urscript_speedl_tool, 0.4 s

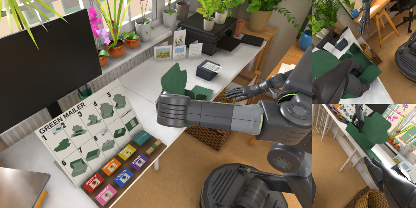R 493 868 897, -19 98 3, -96 -19 20, 29, tips 56 104 74, 27 143 97, 4 153 102, -17 145 97, -40 123 85. L 114 830 749, 1 100 0, -68 1 -73, 13, tips 16 -32 124, 21 -61 126, 3 -59 124, -12 -58 121, -28 -56 109. Base. Camera 1609, -1 69 72, 100 2 0

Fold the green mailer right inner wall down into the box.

speedl(in_tool([0.003, -0.033, 0.145, -0.03, 0.00, 0.03]), a=5) # right
rq_move(177) # right
set_thumb([0.000, 0.000, 0.000]) # right
set_index([0.000, 0.000, 0.000]) # right
set_middle([0.000, 0.000, 0.000]) # right
set_ring([0.000, 0.000, 0.000]) # right
set_little([0.000, 0.000, 0.000]) # right
speedl(in_tool([-0.014, 0.003, -0.093, 0.00, 0.00, 0.00]), a=5) # left
rq_move(226) # left
set_thumb([-0.002, -0.020, 0.001]) # left
set_index([0.000, 0.024, 0.000]) # left
set_middle([0.004, 0.020, 0.000]) # left
set_ring([0.000, 0.019, 0.000]) # left
set_little([0.001, 0.011, 0.000]) # left
set_base([0.000, 0.000, 0.000])
